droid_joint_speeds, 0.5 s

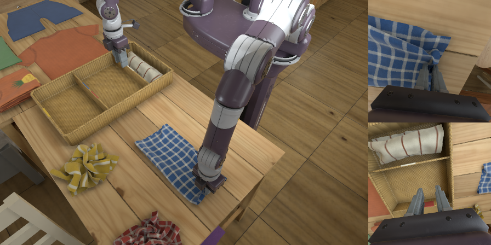R joints 20 23 32 108 0 18 -21, 368 -303 182, 0 0 -100, 0 100 0, 30. L joints 11 56 37 70 0 17 -11, 455 264 14, 0 0 -100, 0 100 0, 13. Torso joints 817. Base. Camera 743 462 831, -42 -44 -79, -72 69 -1

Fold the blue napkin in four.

[0.00, 0.00, 0.00, 0.00, 0.00, 0.00, 0.00, 0.68, -0.02, -0.01, 0.01, 0.01, 0.02, -0.01, 0.01, 0.97, 0.000, 0.000, 0.000, 0.000]
